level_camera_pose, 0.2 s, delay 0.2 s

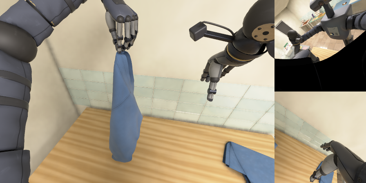R 231 202 310, 0 100 0, 32 0 95, 96, tips 15 -12 123, 21 106 124, 4 106 125, -13 107 122, -28 104 102. L -54 94 372, 0 100 0, -63 0 77, 0, tips 18 -36 123, 22 -50 126, 5 -45 125, -12 -47 122, -28 -49 109. Base. Head 19 36. Camera 1588, 0 58 81, 100 0 0
R558550327500600500532500595096t500500500i500500500m500500500r500500500l500500500 L487524343500600500437500577000t500500500i500500500m500500500r500500500l500500500 B500500500 E500500

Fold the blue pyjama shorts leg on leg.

R559551327 L488524342500600500436500577000t503465482i496523489m500509494
